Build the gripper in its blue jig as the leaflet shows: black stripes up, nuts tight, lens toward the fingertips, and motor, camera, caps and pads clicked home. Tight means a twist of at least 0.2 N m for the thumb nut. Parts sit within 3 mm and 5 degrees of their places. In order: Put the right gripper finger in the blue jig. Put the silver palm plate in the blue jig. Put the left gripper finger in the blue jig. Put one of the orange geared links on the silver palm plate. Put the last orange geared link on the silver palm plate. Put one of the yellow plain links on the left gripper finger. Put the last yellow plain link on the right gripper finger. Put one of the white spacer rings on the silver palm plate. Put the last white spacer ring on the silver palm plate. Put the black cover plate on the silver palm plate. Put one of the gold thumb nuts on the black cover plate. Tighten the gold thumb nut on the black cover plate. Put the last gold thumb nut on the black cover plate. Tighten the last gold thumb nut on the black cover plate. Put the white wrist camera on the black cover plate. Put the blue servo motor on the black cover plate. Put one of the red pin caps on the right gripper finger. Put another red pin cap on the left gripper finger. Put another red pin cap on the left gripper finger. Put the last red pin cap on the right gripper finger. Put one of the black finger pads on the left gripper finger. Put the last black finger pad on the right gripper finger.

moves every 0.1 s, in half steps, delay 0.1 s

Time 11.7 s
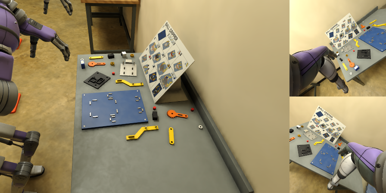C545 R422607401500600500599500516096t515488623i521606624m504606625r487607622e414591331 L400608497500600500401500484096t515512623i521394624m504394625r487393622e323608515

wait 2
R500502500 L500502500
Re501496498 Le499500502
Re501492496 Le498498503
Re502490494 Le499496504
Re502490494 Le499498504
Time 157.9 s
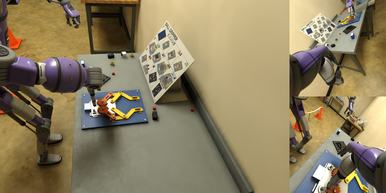C545 R455667413502600502479499598096t515488623i523604625m506605625r490540566e404589358 L396657557499600499416500554016t517475607i517431608m506456574r490460566e308587587

hold
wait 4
R500490507500512500500t500508501i500497500m500496500
R499482519500528500500t500510501i500491500m500491500
R498488532500546500500t500509501i501492500m500489500
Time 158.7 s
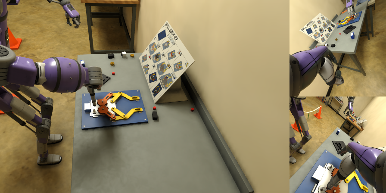C545 R455667414502600502483499599096t515489623i523603625m506605625r490540566e404589357 L396657557499600499416500554016t517475607i517431608m506456574r490460566e308587587

R496498541500560500500t499505500i501497499m500495500
R495502540500558500500
R494502537500552500500i500499500m500498500
R495502533500548500500
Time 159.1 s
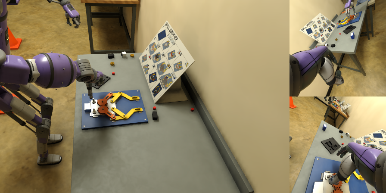C545 R454665422502600500523500597082t515499624i524596625m506596625r490540566e400587354 L396657557499600499416500554016t517475607i517431608m506456574r490460566e308587587

R495502533500546500500i500499500
R493502532502544501500
R495502533502546501500
R496502531500544500500
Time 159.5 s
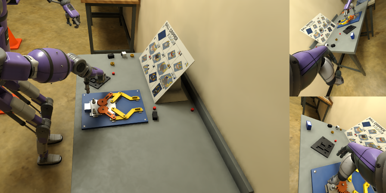C545 R453666429502600499555500584080t515499624i524594625m506594625r490540566e400586355 L396657557499600499416500554016t517475607i517431608m506456574r490460566e308587587

R495502535500550500500
R495504540500562500500e538520530
R494504544501572498500e552524545
R493504550501580498500e566532564
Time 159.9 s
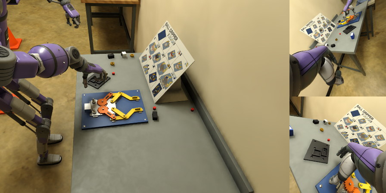C545 R451667437500600498583501556080t515499624i524594625m506594625r490540566e406590359 L396657557499600499416500554016t517475607i517431608m506456574r490460566e308587587

R491504552501584498500e574538586
R492504555501586498500e575540604
R492506555500584500500e569544616
R494512549499574502500e550542608
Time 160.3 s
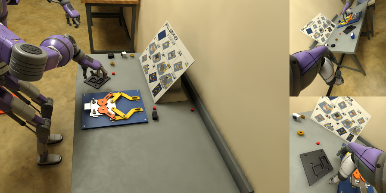C545 R449667450501600500599499489080t515499624i524594625m506594625r490540566e424600383 L396657557499600499416500554016t517475607i517431608m506456574r490460566e308587587

R496516538499560502500e532536589
R498518525500540500500
R495520514500522500500
R497512505500510500500
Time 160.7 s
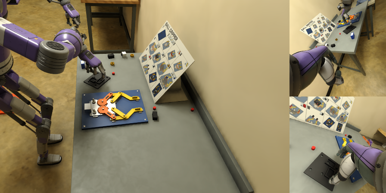C545 R448671457500600500589500454080t515499624i524594625m506594625r490540566e428605395 L396657557499600499416500554016t517475607i517431608m506456574r490460566e308587587

hold
hold
hold
hold
R503514499
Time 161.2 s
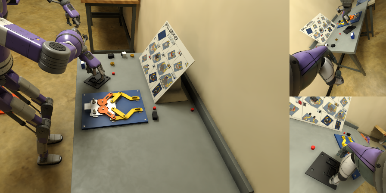C545 R448672458500600500587500450080t515499624i524594625m506594625r490540566e428607397 L396657557499600499416500554016t517475607i517431608m506456574r490460566e308587587

R503526499499498502500
R501530498
R500528500
R500522500
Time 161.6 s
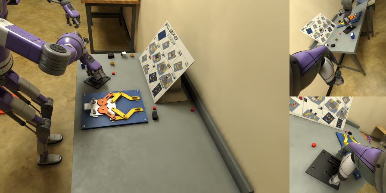C545 R448677457499600500587500451080t515499624i524594625m506594625r490540566e427609397 L396657557499600499416500554016t517475607i517431608m506456574r490460566e308587587

R498514499
R500508500
R502504501
hold
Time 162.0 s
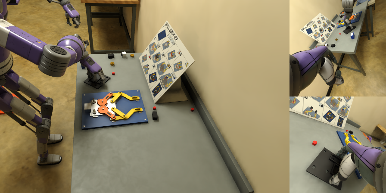C545 R448680457500600500587500451080t515499624i524594625m506594625r490540566e427611398 L396657557499600499416500554016t517475607i517431608m506456574r490460566e308587587

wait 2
Rt500507500i500495500m500495500
hold
Rt500507500i500495500m500495500
Rt500506500i500495500m500501500
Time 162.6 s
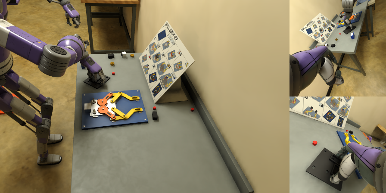C545 R448680457500600500587500451070t515505624i524590625m506590625r490540566e427611398 L396657557499600499416500554016t517475607i517431608m506456574r490460566e308587587

Rt500502500i500495500
Rt500501500i500495500
Rt501508500i499497500m500496500r500500499
Rt501517500i499493500m500491500r500500497
Rt502523498i499490500m500489499
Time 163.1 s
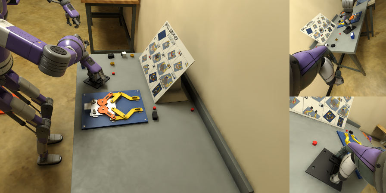C545 R448680457500600500587500451069t514506624i524587625m506591625r490540566e427611398 L396657557499600499416500554016t517475607i517431608m506456574r490460566e308587587

Ri499489500m500489499r500500497
Rt501521498m500486498r500500497
hold
R500502500500500500500r500500497
